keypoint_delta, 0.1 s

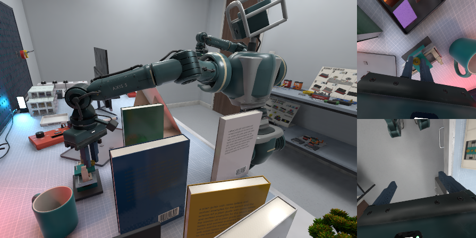R 146 143 1246, 0 100 0, -87 0 -50, 110. L -259 342 463, 0 100 0, -37 0 -93, 18. Base. Camera 432, 2 38 93, 100 -5 0

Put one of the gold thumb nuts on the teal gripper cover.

R500500500 L501502500499500522501500477 B500500500
